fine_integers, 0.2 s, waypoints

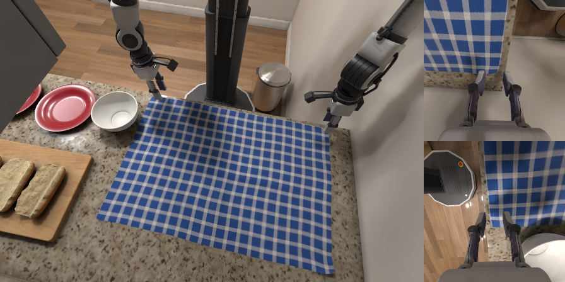R 480 -140 49, 3 18 -98, 100 0 3, 35. L 483 447 48, 3 14 -99, -100 0 -3, 36. Camera 925 139 632, -45 -8 -89, -21 98 1
47988,-14010,4864,-21453,-21409,-2224,3467,48299,44683,4847,-21397,21310,1108,3577

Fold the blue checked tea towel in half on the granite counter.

48261,-14531,2848,-21454,-21402,-2223,3467,48220,43703,2883,-21268,21372,1189,3577
